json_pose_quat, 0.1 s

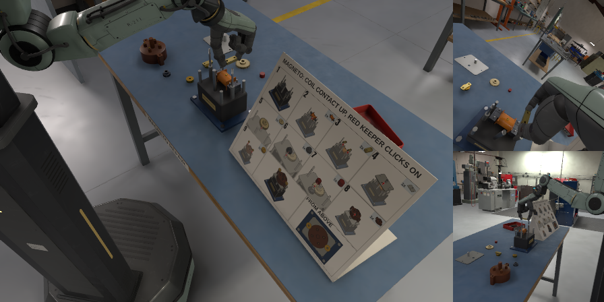R 302 -417 189, 0 1 -100, 70 -71 -1, 18, tips 20 29 149, 20 78 150, 9 54 76, -14 52 68. Base. Camera -461 -545 738, 63 12 -77, 17 -99 -2
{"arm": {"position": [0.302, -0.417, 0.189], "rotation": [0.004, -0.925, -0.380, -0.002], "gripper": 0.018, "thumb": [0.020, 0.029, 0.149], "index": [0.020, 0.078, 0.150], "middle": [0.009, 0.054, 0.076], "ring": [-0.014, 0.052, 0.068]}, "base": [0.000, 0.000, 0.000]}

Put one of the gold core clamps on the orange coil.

{"arm": {"position": [0.297, -0.424, 0.161], "rotation": [0.000, -0.925, -0.379, 0.002], "gripper": 0.003, "thumb": [0.022, 0.048, 0.144], "index": [0.023, 0.058, 0.144], "middle": [0.009, 0.053, 0.077], "ring": [-0.014, 0.051, 0.068]}}
